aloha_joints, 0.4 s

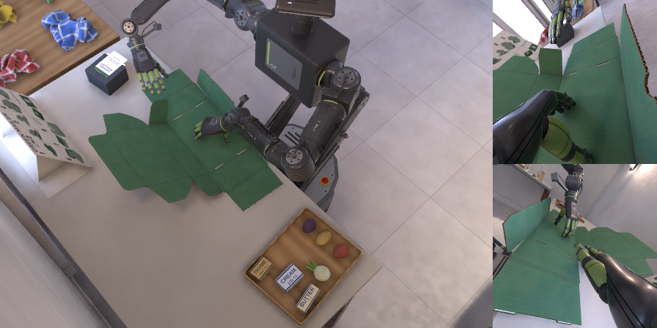R joints 23 89 -43 87 148 -67 -94, 358 -417 831, 2 28 -96, 34 90 27, 30, tips 55 104 74, 27 145 95, 5 153 102, -18 145 97, -40 123 85. L joints 82 18 -105 114 48 -48 47, 353 -93 796, 2 -2 -100, -42 91 -2, 90, tips 15 6 124, 21 -98 125, 4 -99 125, -13 -99 121, -28 -98 106. Torso joints 348. Base. Camera 1056 772 2506, -36 -35 -87, -71 70 1
[1.426, 0.309, -1.828, 1.986, 0.829, -0.837, 0.822, 0.94, 0.015, 0.006, 0.124, 0.021, -0.098, 0.125, 0.004, -0.099, 0.125, -0.013, -0.099, 0.121, -0.028, -0.098, 0.106, 0.393, 1.554, -0.757, 1.512, 2.575, -1.176, -1.648, 0.31, 0.055, 0.104, 0.074, 0.027, 0.145, 0.095, 0.005, 0.153, 0.102, -0.018, 0.145, 0.097, -0.040, 0.123, 0.085, 0.348, 0.000, 0.000, 0.000]

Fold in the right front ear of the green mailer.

[1.391, 0.316, -1.842, 1.977, 0.786, -0.820, 0.832, 0.78, 0.020, -0.011, 0.126, 0.021, -0.098, 0.125, 0.004, -0.099, 0.126, -0.012, -0.099, 0.122, -0.028, -0.099, 0.106, 0.399, 1.720, -0.843, 1.579, 2.567, -1.318, -1.557, 0.32, 0.055, 0.104, 0.074, 0.027, 0.145, 0.095, 0.005, 0.152, 0.103, -0.018, 0.144, 0.098, -0.040, 0.123, 0.085, 0.346, 0.000, 0.000, 0.000]
